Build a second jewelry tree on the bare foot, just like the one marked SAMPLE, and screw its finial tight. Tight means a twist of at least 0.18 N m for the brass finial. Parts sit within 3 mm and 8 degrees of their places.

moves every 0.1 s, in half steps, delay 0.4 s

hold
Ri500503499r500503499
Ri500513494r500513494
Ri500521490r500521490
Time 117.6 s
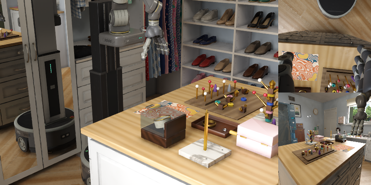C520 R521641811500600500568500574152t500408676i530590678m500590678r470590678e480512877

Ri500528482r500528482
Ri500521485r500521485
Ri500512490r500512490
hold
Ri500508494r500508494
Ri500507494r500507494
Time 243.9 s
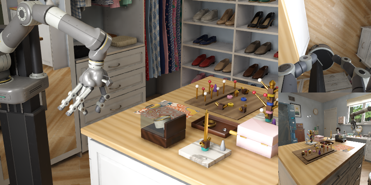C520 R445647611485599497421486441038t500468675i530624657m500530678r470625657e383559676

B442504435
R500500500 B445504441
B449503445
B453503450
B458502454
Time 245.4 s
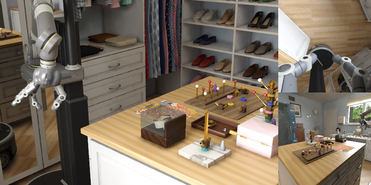C520 R403647624486599506401486495038t500468675i530624657m500530678r470625657e386559713

B475500531
R510498504 B465499547
B457498560
B450497568
R502498504 B444496574
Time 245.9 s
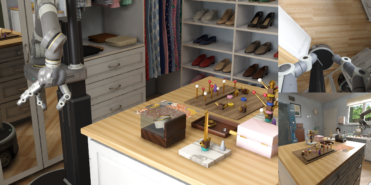C520 R414647629486599506401487492038t500468675i530624657m500530678r470625657e394559717

B439495578
B437494581
R500498502 B436494581
B438494576
B441494571
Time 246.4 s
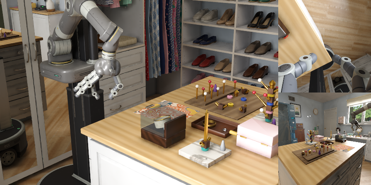C520 R481647667485599502407486465038t500468675i530624657m500530678r470625657e434559743

B445495565
R496500498 B451496556
B459497547
B467497537
R496500496 B477498525
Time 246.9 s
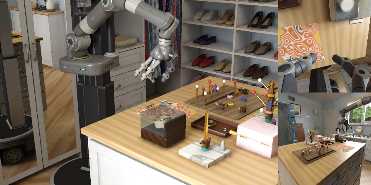C520 R536647724485599497421486441038t500468675i530624657m500530678r470625657e470559784

R496500496 B487498512
hold
hold
hold
hold
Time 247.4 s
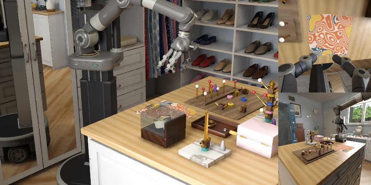C520 R552647750485599495428486433038t500468675i530624657m500530678r470625657e482559807

hold
hold
hold
hold
B500500500
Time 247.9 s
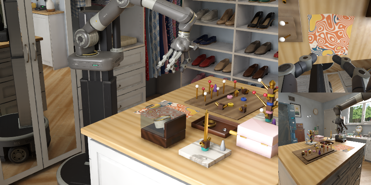C520 R552647749485599496427486433038t500468675i530624657m500530678r470625657e482559807

B503500506
B510500517
B518501533
R500500498 B525501550
R502500504 B531502562
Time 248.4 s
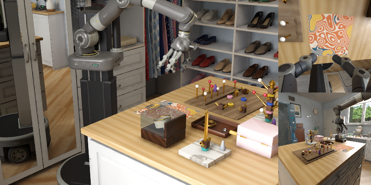C520 R552647749485599495428486432038t500468675i530624657m500530678r470625657e482559806

R502500504 B536503572
B540504578
B542504579
R500500500 B543504579
B542504577
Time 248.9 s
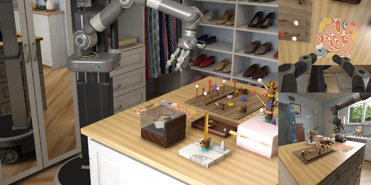C520 R568647761487599493442486420038t500468675i530624657m500530678r470625657e487559803

B540504573
B536504565
B530503554
B524503540
R498500498 B517502527
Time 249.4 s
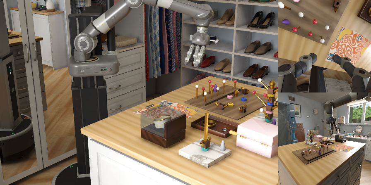C520 R585647781489599490464486408038t500468675i530624657m500530678r470625657e497559801

B509502513
R498498494
R498498498
hold
hold
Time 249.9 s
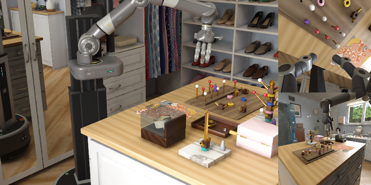C520 R592647793490599488478486403038t500468675i530624657m500530678r470625657e502559801

R510500496500502498500 B500500500
R522502494500504494500
R540516490498506490500
R556532486498508488500
R568546484498510484500
